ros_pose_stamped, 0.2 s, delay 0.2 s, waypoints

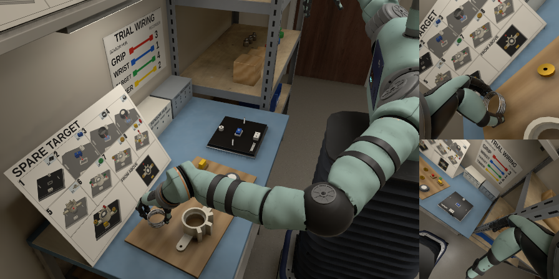R 267 -181 434, -34 7 -94, 92 -19 -34, 81, tips 13 -10 103, 18 89 104, 3 90 105. L 576 436 51, 0 0 -100, -100 5 0, 42, tips 13 -11 105, 20 -65 105, 5 -65 105. Base. Camera 274 894 712, 26 -75 -61, -95 -32 0
right_pose: {position: {x: 0.2666, y: -0.1810, z: 0.4339}, orientation: {x: -0.764, y: -0.621, z: 0.111, w: 0.135}}
right_gripper: {position: 0.0806}
right_thumb: {thumb_x: 0.0126, thumb_y: -0.0104, thumb_z: 0.1033}
right_index: {index_x: 0.0178, index_y: 0.0891, index_z: 0.1042}
right_middle: {middle_x: 0.0034, middle_y: 0.0896, middle_z: 0.1052}
left_pose: {position: {x: 0.5759, y: 0.4363, z: 0.0512}, orientation: {x: -0.689, y: 0.724, z: 0.000, w: 0.000}}
left_gripper: {position: 0.0416}
left_thumb: {thumb_x: 0.0131, thumb_y: -0.0112, thumb_z: 0.1045}
left_index: {index_x: 0.0197, index_y: -0.0653, index_z: 0.1051}
left_middle: {middle_x: 0.0049, middle_y: -0.0655, middle_z: 0.1054}
base: {forward: 0.0000, left: 0.0000, turn_left: 0.000}

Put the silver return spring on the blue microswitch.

right_pose: {position: {x: 0.2665, y: -0.1819, z: 0.4338}, orientation: {x: -0.764, y: -0.623, z: 0.104, w: 0.132}}
right_thumb: {thumb_x: 0.0126, thumb_y: -0.0102, thumb_z: 0.1033}
right_index: {index_x: 0.0178, index_y: 0.0890, index_z: 0.1043}
right_middle: {middle_x: 0.0034, middle_y: 0.0894, middle_z: 0.1053}
left_pose: {position: {x: 0.5556, y: 0.3425, z: 0.0773}, orientation: {x: -0.689, y: 0.725, z: 0.001, w: -0.002}}
left_gripper: {position: 0.0269}
left_thumb: {thumb_x: 0.0138, thumb_y: -0.0256, thumb_z: 0.1026}
left_index: {index_x: 0.0191, index_y: -0.0587, index_z: 0.1042}
left_middle: {middle_x: 0.0047, middle_y: -0.0578, middle_z: 0.1040}
